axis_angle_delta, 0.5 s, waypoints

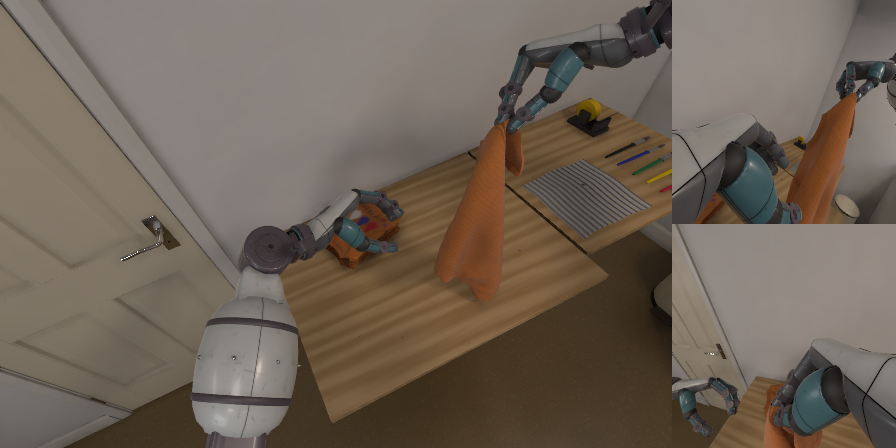R 655 46 1361, -11 63 -77, 99 15 -2, 0, tips 20 48 154, 31 63 155, 6 60 152. L 650 272 1198, -30 -76 -58, -84 50 -22, 50, tips 21 -23 153, 30 -93 155, 6 -94 154. Base. Camera 264 429 1734, 64 -9 -77, -32 -93 -16

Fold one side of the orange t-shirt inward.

right position: -0.3 -0.6 1.5; rotation: -0.41 -0.14 -0.90 7.3; thumb: 0.7 4.0 -1.9; index: -0.3 -2.7 -1.3; middle: 0.1 -0.9 -0.4
left position: 0.9 0.4 -3.0; rotation: -0.24 0.73 0.64 14.1; gripper: 5.0; thumb: 0.0 0.0 0.0; index: 0.0 0.0 0.0
base: 0.0 0.0 0.0
